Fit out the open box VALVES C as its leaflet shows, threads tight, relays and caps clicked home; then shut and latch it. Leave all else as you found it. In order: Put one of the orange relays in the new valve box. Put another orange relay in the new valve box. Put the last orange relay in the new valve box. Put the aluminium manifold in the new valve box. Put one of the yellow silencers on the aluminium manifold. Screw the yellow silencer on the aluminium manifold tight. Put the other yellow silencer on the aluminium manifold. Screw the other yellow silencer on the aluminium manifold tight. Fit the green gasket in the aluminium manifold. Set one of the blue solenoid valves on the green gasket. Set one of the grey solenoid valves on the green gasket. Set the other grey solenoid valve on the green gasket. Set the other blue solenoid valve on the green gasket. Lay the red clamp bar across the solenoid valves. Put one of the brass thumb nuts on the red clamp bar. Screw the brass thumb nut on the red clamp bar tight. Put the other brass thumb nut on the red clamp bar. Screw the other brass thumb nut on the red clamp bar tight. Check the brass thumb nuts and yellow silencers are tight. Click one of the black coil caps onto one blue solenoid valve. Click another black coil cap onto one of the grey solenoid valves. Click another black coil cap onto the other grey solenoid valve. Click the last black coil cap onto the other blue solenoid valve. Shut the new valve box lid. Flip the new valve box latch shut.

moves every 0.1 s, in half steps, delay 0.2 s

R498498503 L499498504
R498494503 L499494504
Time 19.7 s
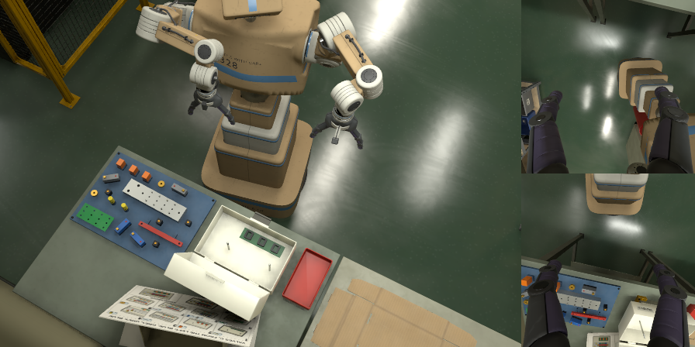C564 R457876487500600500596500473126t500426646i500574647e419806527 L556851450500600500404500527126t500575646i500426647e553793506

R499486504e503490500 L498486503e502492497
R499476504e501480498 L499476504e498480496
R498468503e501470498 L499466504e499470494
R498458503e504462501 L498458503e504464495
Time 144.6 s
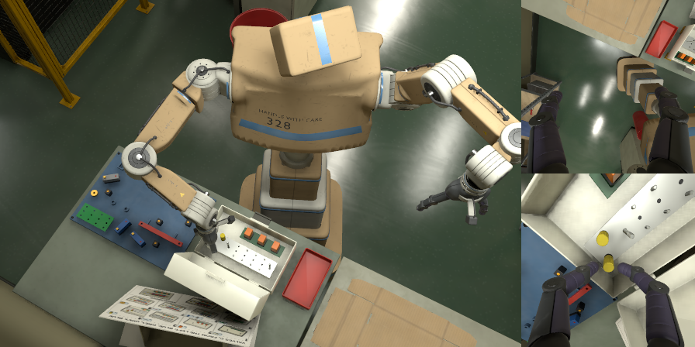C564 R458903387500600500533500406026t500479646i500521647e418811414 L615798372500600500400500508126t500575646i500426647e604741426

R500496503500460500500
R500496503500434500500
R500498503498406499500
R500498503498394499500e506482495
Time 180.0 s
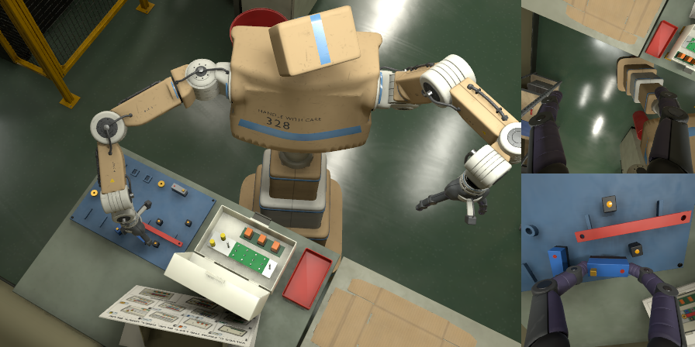C564 R400912396500600499578499437049t500467645i500533646e395810441 L615798372500600500400500508126t500575646i500426647e604741426

R614444506501452498500
R614444506501452498500
R614448498501450498500
R613458490501448498500e556474429
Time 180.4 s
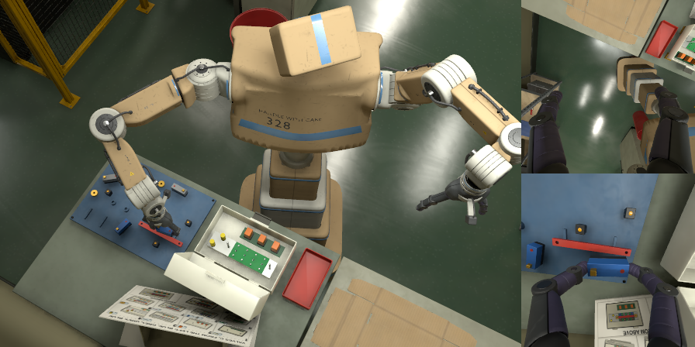C564 R422900397500600499594500467049t500467645i500533646e396805437 L615798372500600500400500508126t500575646i500426647e604741426

R614470478501444498500
R614482466501442498500
R611490456500440500500e599478422
R612494452500438500500e613476427
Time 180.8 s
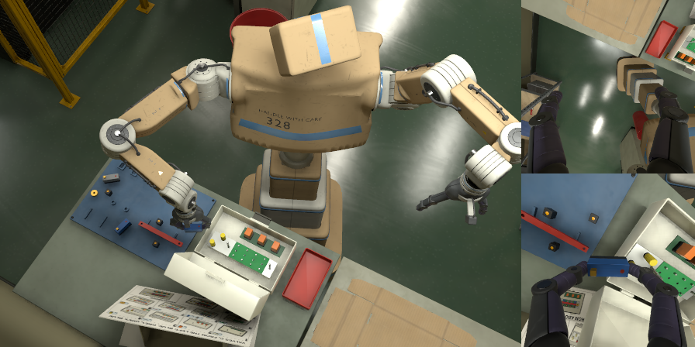C564 R447891394501600499600500507049t500467645i500533646e408800423 L615798372500600500400500508126t500575646i500426647e604741426

R607496451500442500500e609490442
R609498449500440497500e611496453
R606498449500440497500
R602500451498442499500
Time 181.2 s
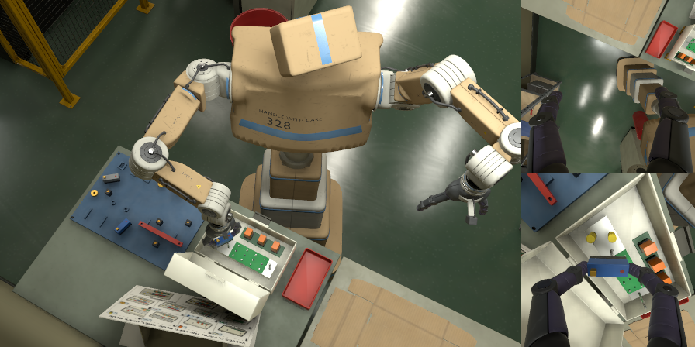C564 R472890383500600501586500551049t500467645i500533646e431796407 L615798372500600500400500508126t500575646i500426647e603740426

R593518457498448499500
R571538469498460499500
R538542483496478499500
R508536496
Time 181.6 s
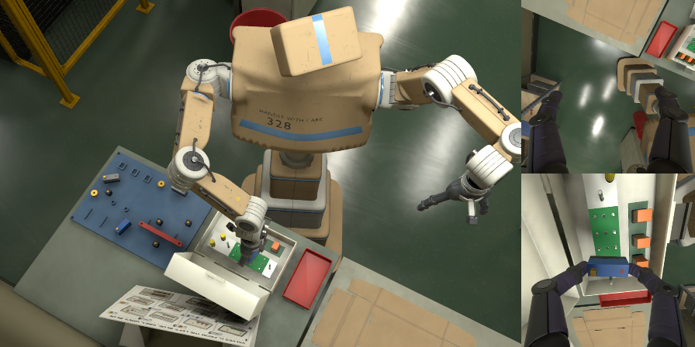C564 R494893372501600502557498582049t500467645i500533646e456797401 L616798372500600500400500508126t500575646i500426647e604741426

R493520502498500499500
R495506504
hold
hold
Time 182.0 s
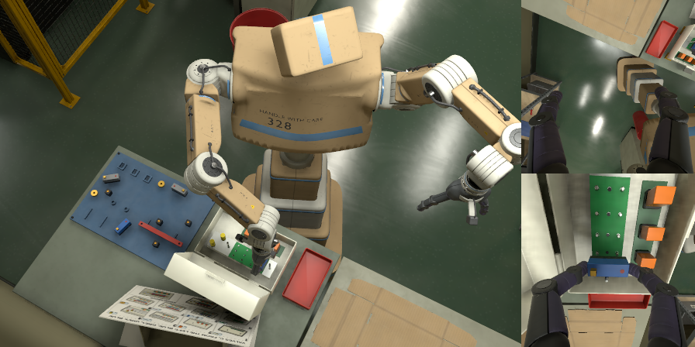C564 R499900370501600501548499588049t500467645i500533646e463803401 L615798372500600500400500508126t500575646i500426647e604741426

R498496503
hold
R495496504
R491498506
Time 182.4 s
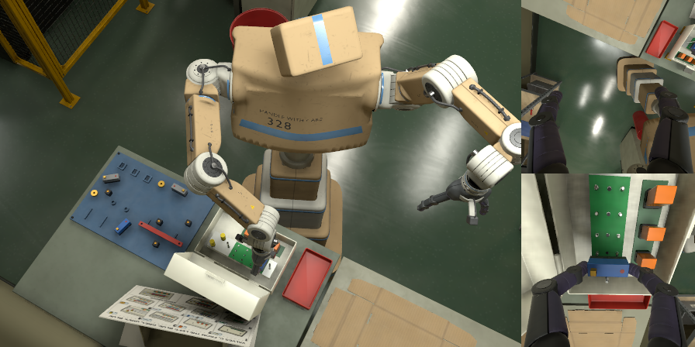C564 R499901370501600501548499588049t500467645i500533646e463803401 L616798372500600500400500508126t500575646i500426647e604741426

hold
hold
R498496503
hold
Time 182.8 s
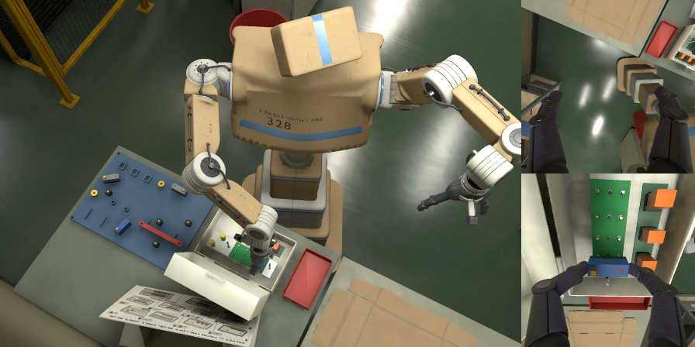C564 R498901370501600501548499588049t500467645i500533646e462803401 L616798372500600500400500508126t500575646i500426647e604741426

hold
R498500503
R498504503
R498506503
R498506503
R496506505
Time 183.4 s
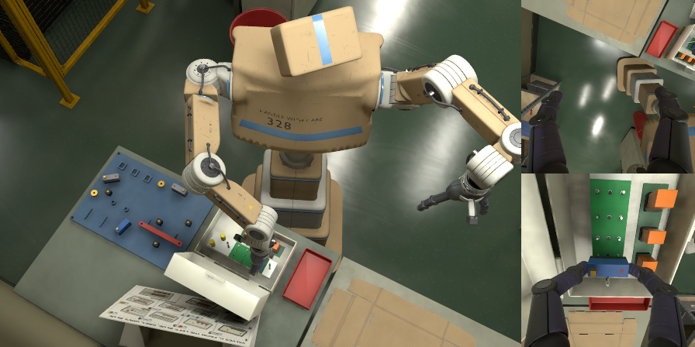C564 R498901370501600501548499588049t500467645i500533646e462804401 L616798372500600500400500508126t500575646i500426647e604741426

R496504505
R498506503
R498508503
R498506503
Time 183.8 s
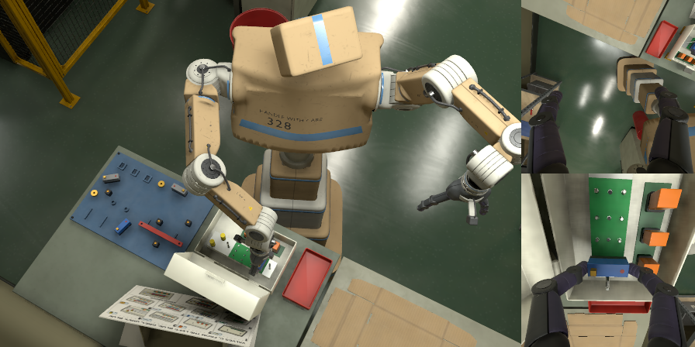C564 R498903370501600501548499588049t500467645i500533646e462805401 L616798372500600500400500508126t500575646i500426647e604741426

R498504503497498500500
R498504503
R498504503500500500500
R498502503
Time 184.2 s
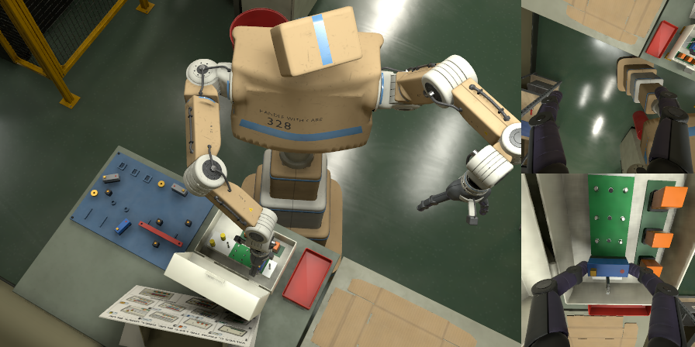C564 R498905370501600500548500588049t500467645i500533646e462806401 L616798372500600500400500508126t500575646i500426647e604741426

R498502503
hold
hold
hold
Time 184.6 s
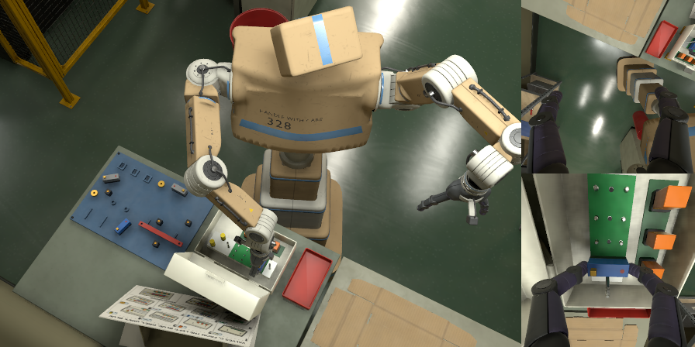C564 R498907370501600500548499588049t500467645i500533646e463807401 L616798372500600500400500508126t500575646i500426647e604741426

hold
hold
R499498504
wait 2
Rt500522494i500467488
Rt500509498i500485497
Rt500499500i500501500
Rt500497500i500503500
Rt500496500i500505500
Rt500495500i500506500
Rt500495500
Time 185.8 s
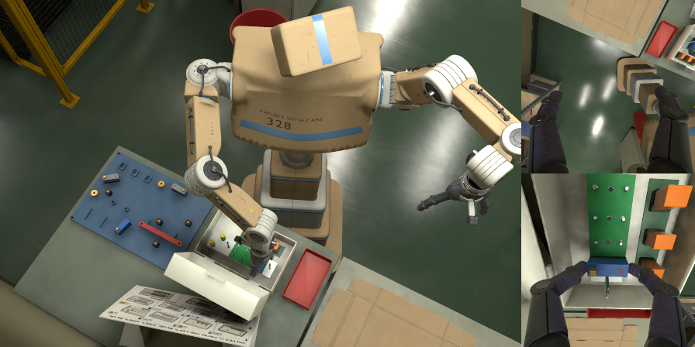C564 R498907370501600500548499588054t500464646i500534646e463807401 L616798372500600500400500508126t500575646i500426647e604741426

Rt500498500
hold
hold
R498496503
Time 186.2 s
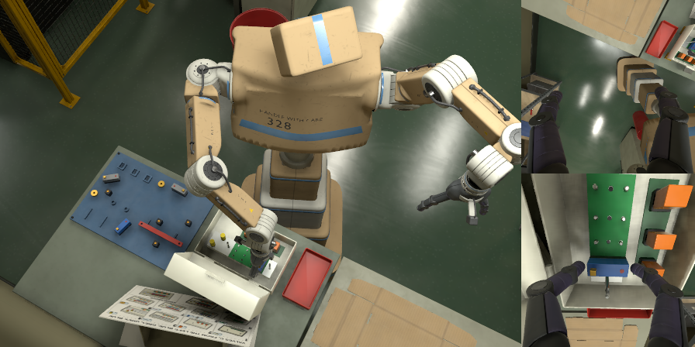C564 R498907370501600500548499588064t500459645i500540646e463807401 L616798372500600500400500508126t500575646i500426647e604741426

R495474504
R490448507500496500500t500499500i500501500
R459450524500478500500
R421466545500460500500
R397480557500450500500
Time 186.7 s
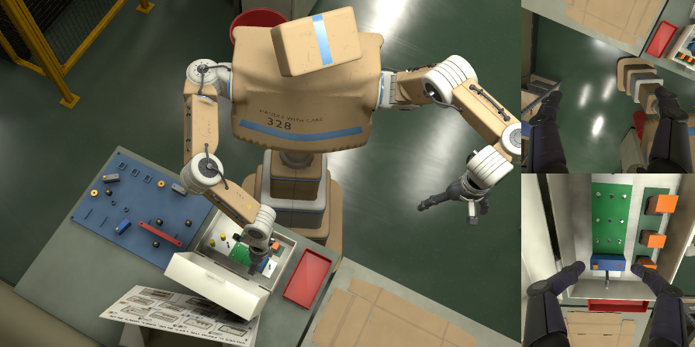C564 R496900371501600500544500590065t500459645i500540646e460803401 L616798372500600500400500508126t500575646i500426647e604741426

R391492561501444498500
R390498562503444500500
R393498562502444501500
R397498560502446501500e403500549
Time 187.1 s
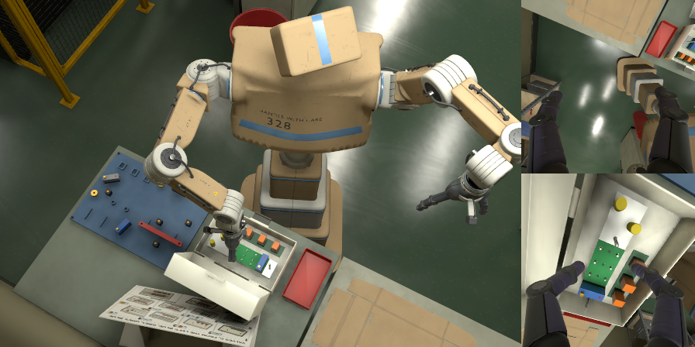C564 R475897383501600500507500600066t500459645i500541646e438796404 L615798372500600500400500508126t500575646i500426647e604741426

R395498563502444501500e395518563
R400504570502446501500e400526573
R409508581502446501500e413526579
R425514593502450501500e422528584
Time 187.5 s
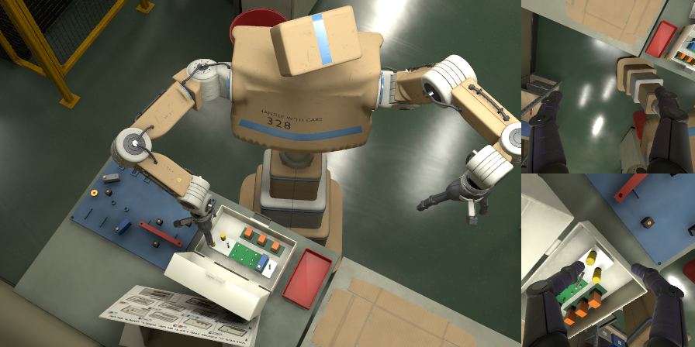C564 R452897396501600500466500594066t500459645i500541646e415796416 L615798372500600500400500508126t500575646i500426647e604740426

R443518599499454502500e433534585
R452522607499456502500
R457522607500458500500e451530601
R457522603502460501500e457530607
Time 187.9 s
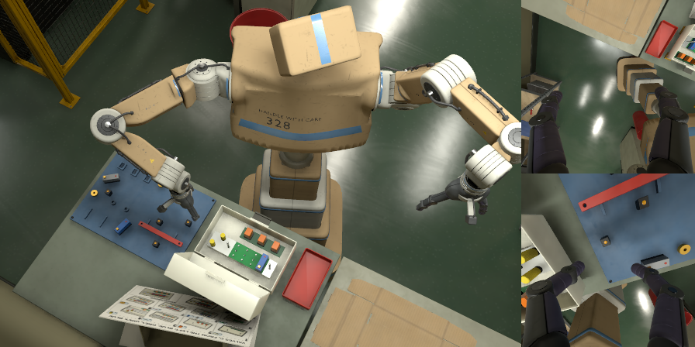C564 R436901417500600500434501575066t500459645i500541646e397802436 L615798372500600500400500508126t500575646i500426647e604741426

R461524595502462501500e469526607
R473524570500474500500
R484524538500486500500
R494516515
